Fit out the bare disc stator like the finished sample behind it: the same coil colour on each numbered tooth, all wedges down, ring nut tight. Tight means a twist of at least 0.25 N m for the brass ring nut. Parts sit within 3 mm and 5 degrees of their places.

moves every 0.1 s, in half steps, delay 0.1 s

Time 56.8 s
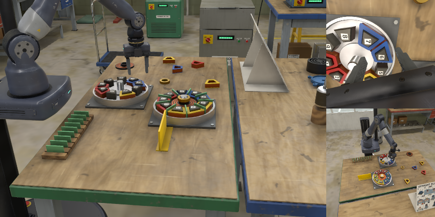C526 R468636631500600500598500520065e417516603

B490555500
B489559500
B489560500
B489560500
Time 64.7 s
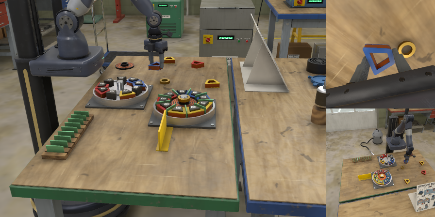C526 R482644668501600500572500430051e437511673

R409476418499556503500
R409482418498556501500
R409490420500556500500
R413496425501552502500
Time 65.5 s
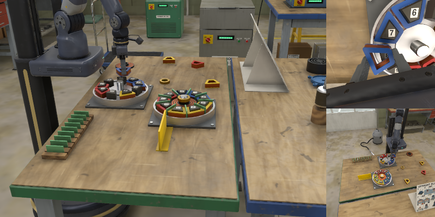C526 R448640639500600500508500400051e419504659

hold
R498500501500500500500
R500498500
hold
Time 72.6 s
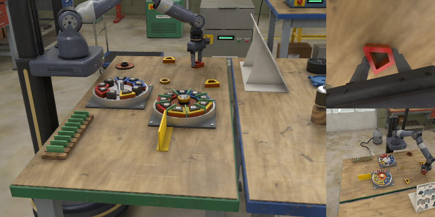C526 R539657712500600500438500422051e469553698

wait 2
R497492499
R493484494500498500500
R472470479500490500500
R447462459500480500500
R421464439502472499500
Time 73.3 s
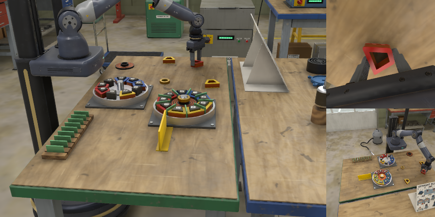C526 R535654709500600499442500419051e465545696

R404472429500466500500
R398476425498462501500
R397478423499460503500
R397480423501462502500
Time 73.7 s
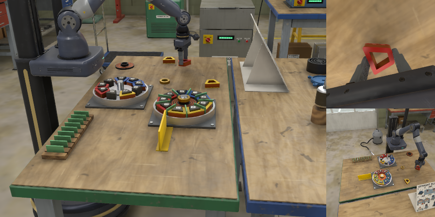C526 R515648694501600500465500406051e455527687

R400480424500464500500
R398480425498462501500
R399482427498462501500
R401484426498462501500
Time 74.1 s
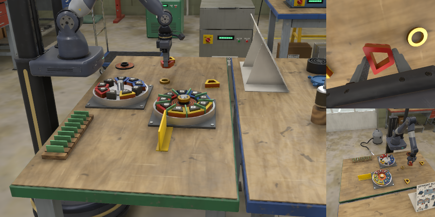C526 R494645677501600500493500400051e443515678

R401482426499462503500
R401482426499464503500
R400484424498464501500
R403486425498462501500
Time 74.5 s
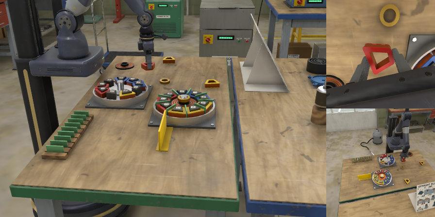C526 R472641661500600500522500402051e430508669

R400490424498462501500
R400494424498462501500
R403496425499464503500
R412498432499466503500
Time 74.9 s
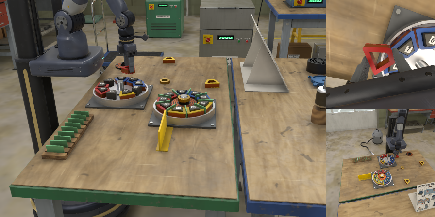C526 R450640645501600500549500413051e418503660

R421500439498470501500
R440502453498478501500
R459504467499484503500
R482502482
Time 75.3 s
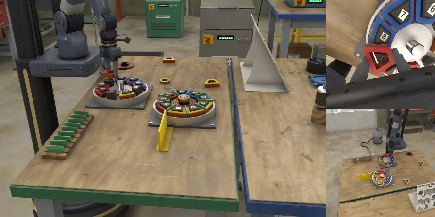C526 R435640633501600500565500424051e412503654

hold
R502498499500500500500
hold
hold
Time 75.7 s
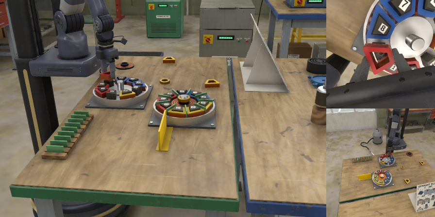C526 R433640632500600500567500426051e412503654

hold
hold
R500500500
hold
R500500500
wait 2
R501498502
R501500502
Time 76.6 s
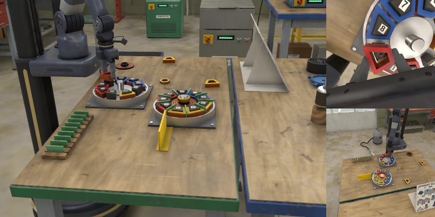C526 R434641632500600500567500425051e412503654

R500508500
R500518500
R500528500
R500534500
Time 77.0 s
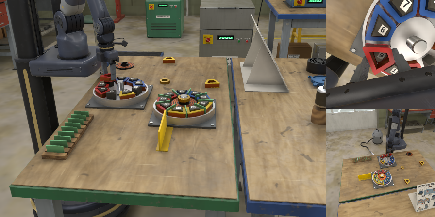C526 R434644632500600500567500426051e414504652

R500532500
R500524500
R500512500
hold
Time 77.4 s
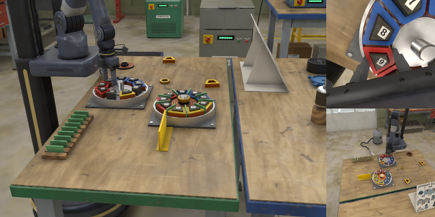C526 R434650632500600500567500426051e421509646

hold
R500500500500500500514
R500498500
R500492500
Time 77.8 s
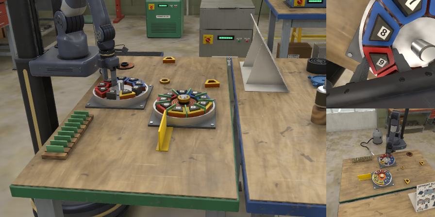C526 R434650632500600500567500426060e421509646

R498484501
R498468501
R502456506
R519460531499506498500
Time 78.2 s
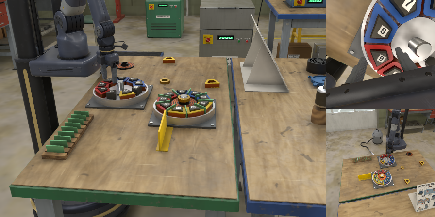C526 R434645632500600500567500426065e417506649

R539472560500512500500
R559486586500518500500
R569496599500522500500
R570500608502524499500
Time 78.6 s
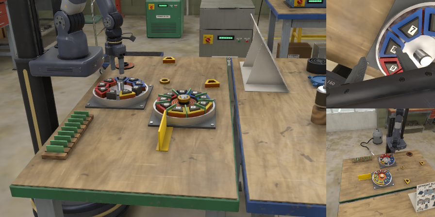C526 R446640649500600499557499418065e418503664

R572502609502524499500
R572504607502524499500
R572506609504524498500
R573508611504524498500
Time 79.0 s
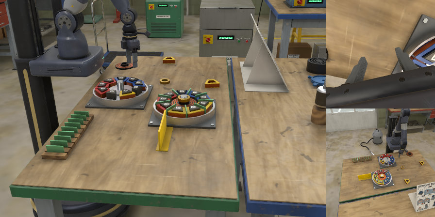C526 R461641673500600499541499409065e426505677

R575508610502524499500
R574510608502522499500
R572512609504522498500
R572514609504524498500
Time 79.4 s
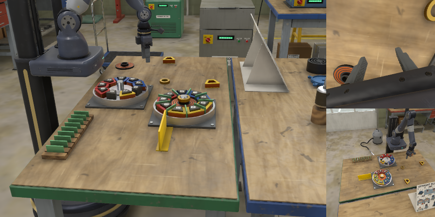C526 R477643696500600499525499403065e435511690

R573514606502524499500
R573514604502522499500
R571516605502522499500
R566518598502522499500
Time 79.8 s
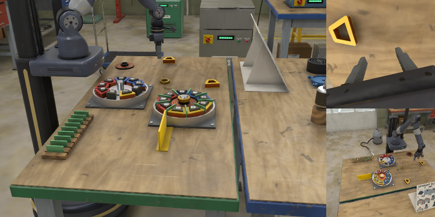C526 R493646720500600499508499400065e444520702

R556516585502520499500
R543510563502514499500
R527506541501508497500
R514502518501504497500
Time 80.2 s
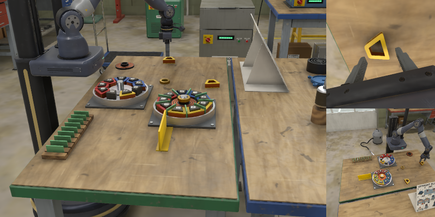C526 R503648734500600500497500400065e449528710

hold
hold
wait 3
R497498497
hold
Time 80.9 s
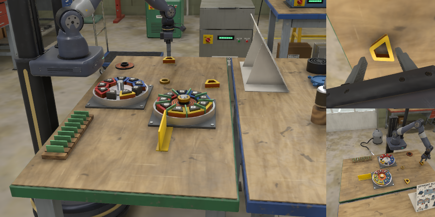C526 R503649735500600500496500400065e449529711

hold
hold
R499512498
R499526498500498500500
R499536498
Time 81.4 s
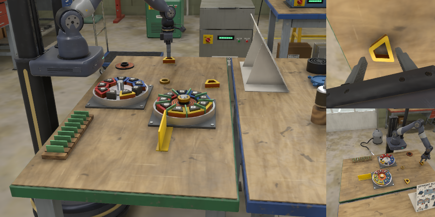C526 R503651735500600500496500400065e450529711

R499534498
R498524496
R498512496
R497504499
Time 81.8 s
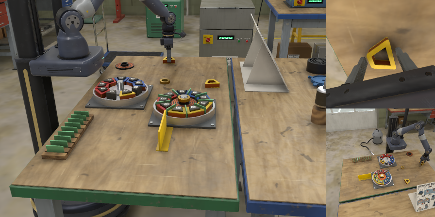C526 R503657735500600500497500400065e453534712

hold
hold
R499498498500500500478
hold
R497500499
